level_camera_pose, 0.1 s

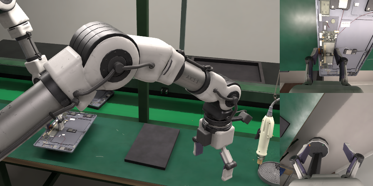R 175 575 627, 0 100 0, 50 0 -86, 96. L -360 759 1072, 3 100 -1, 97 -3 -26, 49. Camera 1574, -1 49 87, 100 2 0
R544644407500600500550500414096 L410690518503600499597497474049

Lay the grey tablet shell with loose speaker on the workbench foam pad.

L410689518503600499597497474039
